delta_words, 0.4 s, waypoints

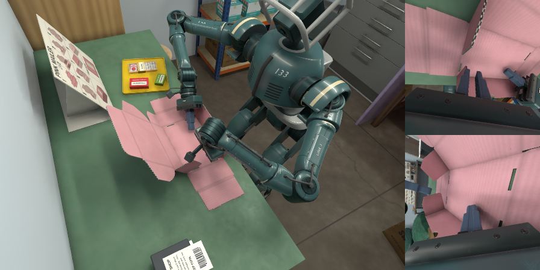R 12 805 666, 13 61 -78, -65 65 40, 0. L 70 749 514, 2 94 33, -51 -27 81, 14. Base. Camera 823, 6 79 61, 100 -7 0

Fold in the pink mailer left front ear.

R down 4 away 1 tipaway 1 L left 17 up 6 near 28 tipnear 6 cw 3 tipright 10 open 20 B500500500
